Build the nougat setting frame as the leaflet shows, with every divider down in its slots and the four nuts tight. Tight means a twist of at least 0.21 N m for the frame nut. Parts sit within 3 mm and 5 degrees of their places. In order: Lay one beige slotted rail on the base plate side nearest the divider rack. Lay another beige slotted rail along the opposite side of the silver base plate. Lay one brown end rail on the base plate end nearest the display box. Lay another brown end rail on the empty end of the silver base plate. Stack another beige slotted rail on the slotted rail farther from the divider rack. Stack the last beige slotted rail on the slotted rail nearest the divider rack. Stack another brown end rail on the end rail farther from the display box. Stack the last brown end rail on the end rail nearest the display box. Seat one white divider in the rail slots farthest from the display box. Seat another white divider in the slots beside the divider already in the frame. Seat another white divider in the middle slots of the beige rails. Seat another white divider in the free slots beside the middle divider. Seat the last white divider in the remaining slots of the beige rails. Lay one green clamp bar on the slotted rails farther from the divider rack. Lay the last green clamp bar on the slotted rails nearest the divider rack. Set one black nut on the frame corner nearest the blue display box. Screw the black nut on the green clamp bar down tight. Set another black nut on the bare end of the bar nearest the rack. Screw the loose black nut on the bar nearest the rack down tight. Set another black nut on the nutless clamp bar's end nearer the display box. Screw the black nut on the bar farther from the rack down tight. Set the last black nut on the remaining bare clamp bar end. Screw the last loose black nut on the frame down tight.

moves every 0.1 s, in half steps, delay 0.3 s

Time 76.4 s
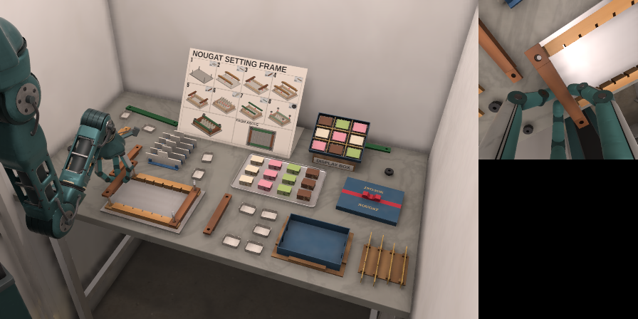C539 R408739519507600494515493401020t500486650i523513653m487507649e387709449

R499522498499500498500
R498530501
R498532501499500498500
R498528501
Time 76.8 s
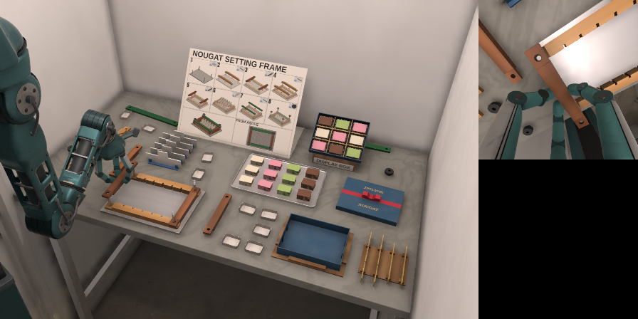C539 R408740519507600494515493401020t500486650i523513653m487507649e386709448

R498524501
R497518499
R497516499
hold
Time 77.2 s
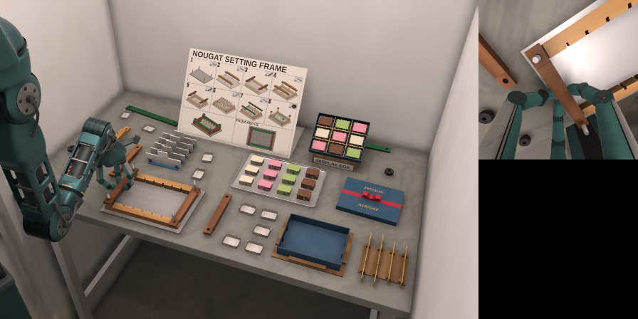C539 R408746519508599493515492401020t500486650i523513653m488507649e386709446

R498504501
hold
hold
Rt500505498i482489491m507496496
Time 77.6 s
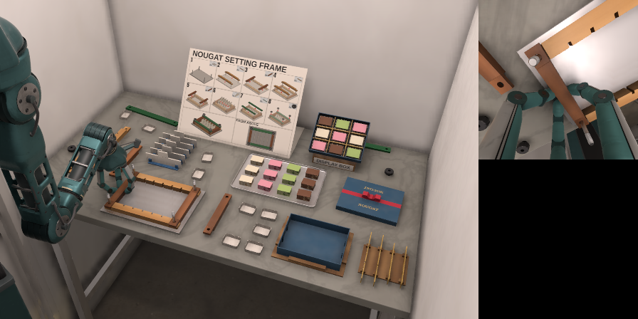C539 R408749519508599493515492401019t500486649i523513653m488507649e385709446

Rt500499500i487492494m502499499
Rt500489502i497498497m492505502
Rt500482503i504502499m485509503
Rt500482503i505503499m484509503
Rt500484503
Rt500487502m496502501
Rt500489502
